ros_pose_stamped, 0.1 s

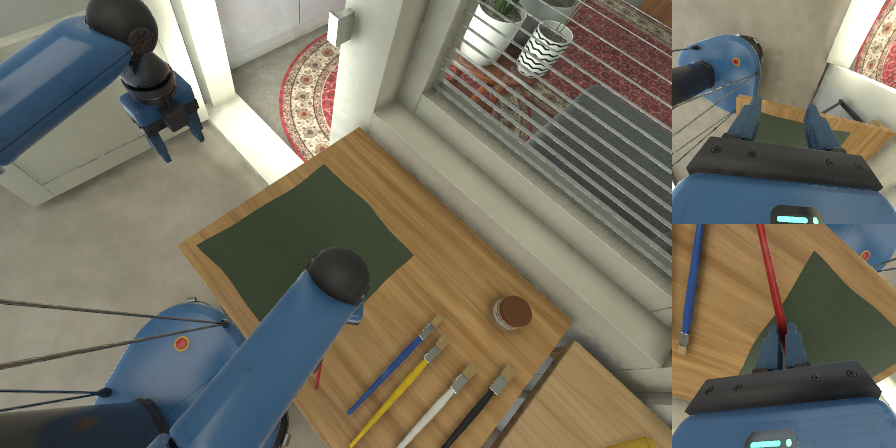R 399 -138 69, 0 0 -100, -67 74 0, 12. L 375 259 160, 0 0 -100, 100 9 0, 60. Base. Camera 293 -200 679, 35 27 -90, 76 -65 9
right_pose: {position: {x: 0.3993, y: -0.1381, z: 0.0687}, orientation: {x: -0.361, y: 0.932, z: -0.002, w: 0.000}}
right_gripper: {position: 0.0115}
left_pose: {position: {x: 0.3747, y: 0.2592, z: 0.1604}, orientation: {x: -0.674, y: -0.738, z: 0.000, w: 0.001}}
left_gripper: {position: 0.0600}
base: {forward: 0.0000, left: 0.0000, turn_left: 0.000}

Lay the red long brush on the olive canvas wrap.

right_pose: {position: {x: 0.3897, y: -0.1130, z: 0.0675}, orientation: {x: -0.433, y: 0.901, z: 0.001, w: 0.003}}
right_gripper: {position: 0.0089}
left_pose: {position: {x: 0.3746, y: 0.2593, z: 0.1603}, orientation: {x: -0.674, y: -0.739, z: 0.000, w: 0.001}}
